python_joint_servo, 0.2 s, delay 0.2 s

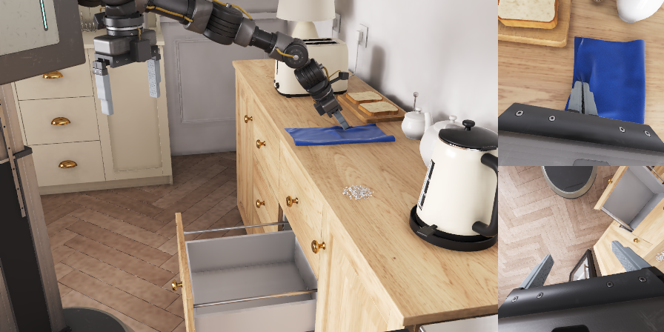R joints 135 -10 -131 103 -33 34 -157, 457 11 1163, 0 0 -100, 0 100 0, 110. L joints 51 58 -69 31 -31 -6 -85, 543 813 877, 43 40 -81, 62 -78 -5, 2. Torso joints 847. Camera 1155 -630 1462, -51 75 -43, 83 56 0
right.servo_j([2.362, -0.166, -2.290, 1.802, -0.576, 0.590, -2.732])
right.gripper.move(0.110)
left.servo_j([0.888, 1.018, -1.197, 0.535, -0.547, -0.101, -1.486])
left.gripper.move(0.002)
torso.move(0.847)

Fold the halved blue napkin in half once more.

left.servo_j([0.890, 1.061, -1.189, 0.595, -0.568, -0.118, -1.474])
left.gripper.move(0.000)
